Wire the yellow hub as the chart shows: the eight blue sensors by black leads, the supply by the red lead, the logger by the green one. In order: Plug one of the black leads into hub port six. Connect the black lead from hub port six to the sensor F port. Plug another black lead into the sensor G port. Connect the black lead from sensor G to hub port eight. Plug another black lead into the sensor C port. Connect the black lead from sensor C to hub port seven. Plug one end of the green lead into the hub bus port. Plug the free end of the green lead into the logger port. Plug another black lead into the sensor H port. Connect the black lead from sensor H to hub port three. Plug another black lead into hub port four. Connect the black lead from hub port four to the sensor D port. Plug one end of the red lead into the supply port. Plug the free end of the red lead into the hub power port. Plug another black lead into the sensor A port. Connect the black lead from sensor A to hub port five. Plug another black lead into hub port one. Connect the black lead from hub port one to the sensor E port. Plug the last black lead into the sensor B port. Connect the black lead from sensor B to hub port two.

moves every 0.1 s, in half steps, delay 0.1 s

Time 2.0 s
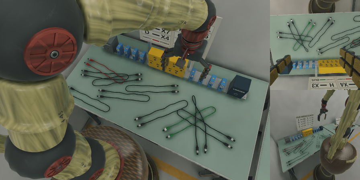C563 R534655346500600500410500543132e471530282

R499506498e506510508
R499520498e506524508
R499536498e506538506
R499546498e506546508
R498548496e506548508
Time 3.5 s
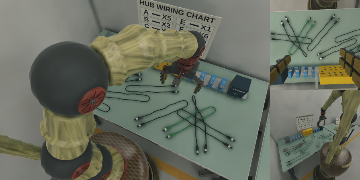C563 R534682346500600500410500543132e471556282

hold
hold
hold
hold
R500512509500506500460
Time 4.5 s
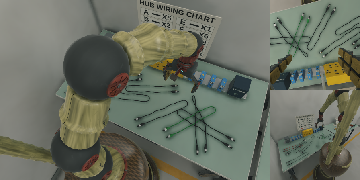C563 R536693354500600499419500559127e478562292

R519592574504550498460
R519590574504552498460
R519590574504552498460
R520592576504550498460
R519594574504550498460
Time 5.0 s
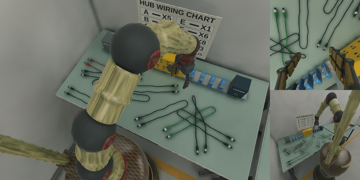C563 R541718374499600499453501588083e492578313

R517596570502550499460
R514598556502550499463
R509596538504546498500
R503578519504534498500
R500552504504522498500
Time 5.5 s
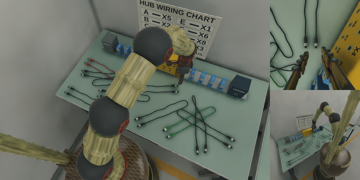C563 R546744390499600499495501600038e502598331

R500522500
R498506496502504499500
hold
R499498498
hold
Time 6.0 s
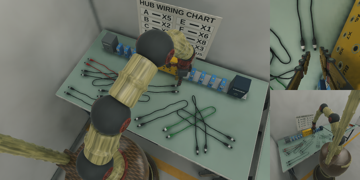C563 R546751391499600500506500600028e504603333

hold
R499494498
hold
R499494498
hold
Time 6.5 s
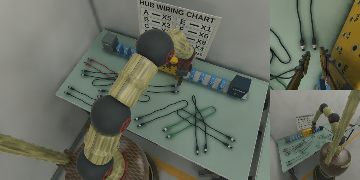C563 R546751391500600500506500600028e504603333

R499496498
hold
R492502498499498498500
R480512497499496498500
R467528497500496500500
R461544498500494500500
R466550500
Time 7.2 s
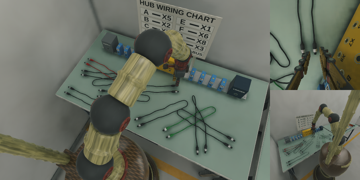C563 R541755391500600500503500600028e503604335

R481546499
R495528498
R500512496
hold
R499496498502498499500
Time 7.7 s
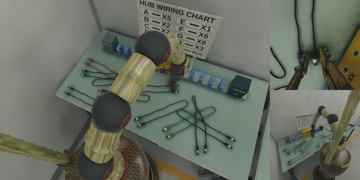C563 R538764391500600499501501600028e503609338

hold
hold
R501496497500500500479
hold
hold
hold
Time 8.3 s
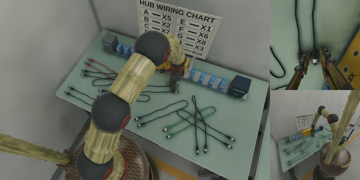C563 R538764391501600500501500600028e502609338

hold
hold
hold
hold
R499488498
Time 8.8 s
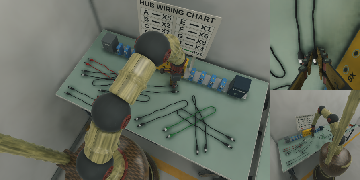C563 R538764391501600500501500600014e502609338

R499470498500498500500
R494450501500480500500
R485436506500452500500
R471436513500430500500
R455442522498422501500
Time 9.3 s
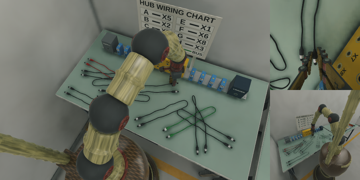C563 R537757391501600500491500600014e500603336

R442456531498418501500
R436468537498416501500
R436484541501420502500
R442502545501428502500
R462518539501446502500
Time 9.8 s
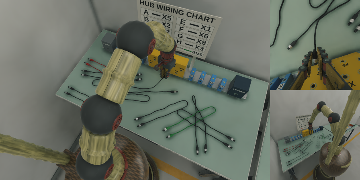C563 R524746399501600500428501569014e490597337

R486532528
R502526517501494502500
R505512504
R504498498502500499500
hold
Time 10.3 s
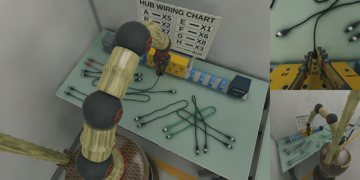C563 R518752407500600499410500544014e488603343

hold
hold
hold
R503496501
R505496504
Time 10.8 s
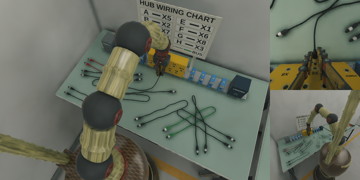C563 R518752407500600500410500543014e488603343

R506496506500498500500
R507498505
R507496510
R507496510
R506496508
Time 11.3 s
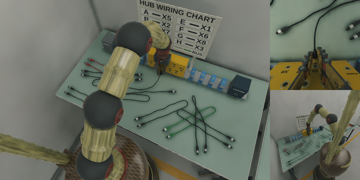C563 R519752409500600500410501543014e489605344

R506496506
R505496509
R507494512
R508492514
R508492514
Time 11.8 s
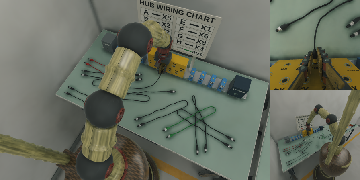C563 R520752411500600499410501543014e489606345

R509492518
R510492519
R512492523
R501498497498500501500
hold
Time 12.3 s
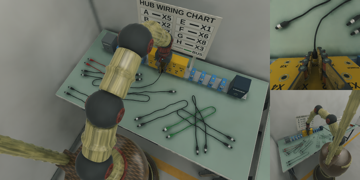C563 R521752413500600499410501543014e490608346

hold
hold
hold
hold
R500496496
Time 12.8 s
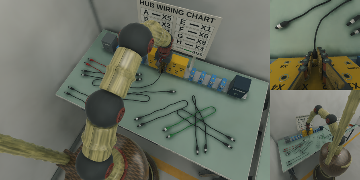C563 R521752413500600499409500542014e490607345

R498498492
hold
hold
R498498492498500501514
hold
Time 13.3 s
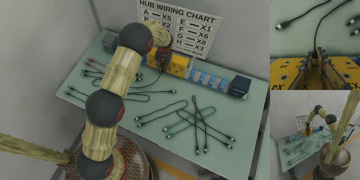C563 R521752413500600498409501543014e490607345

hold
hold
hold
hold
R502494499
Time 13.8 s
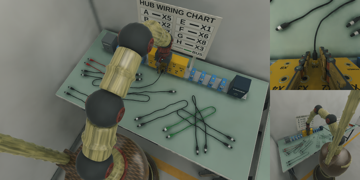C563 R521752412500600498409501542028e490607345

R500478496
R499460489502506499500
R502444470502528499500
R510442447500552500500
R531462427500570500500
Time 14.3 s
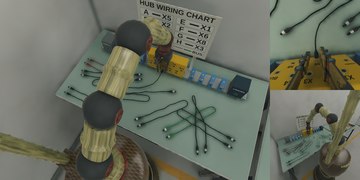C563 R521746410500600498413501549028e489602342

R551490416500580500500
R564510411500584500500
R566514415499584498500
R561522420499580498500
R553528429499574498500
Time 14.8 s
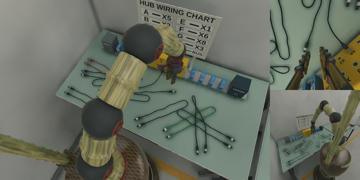C563 R535744388499600499472500596028e496595331

R533534451499558498500
R515532476499538498500
R502520495499518498500
hold
hold
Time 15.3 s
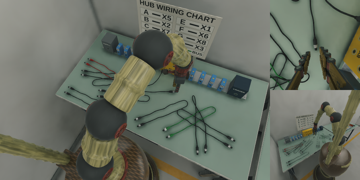C563 R541752379500600499510501600028e502598328

R498496496
hold
hold
R499498498
hold
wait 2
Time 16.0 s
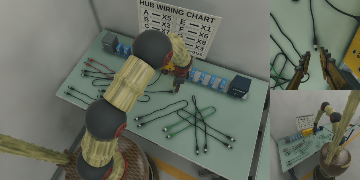C563 R541752379500600499509501600028e502598328

R486506499502498499500
R473518501502496499500
R463536504500494500500
R463546506500492500500
R474548502
R488538499
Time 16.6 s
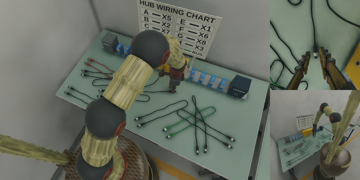C563 R535759380500600499505501600028e501602332

R499518498503500501500
R499504498
hold
hold
hold
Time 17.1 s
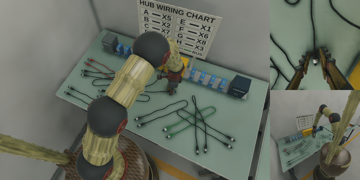C563 R533764380500600500504500600028e501605334

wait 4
R499496498500500500480
hold
R500496500
hold
hold
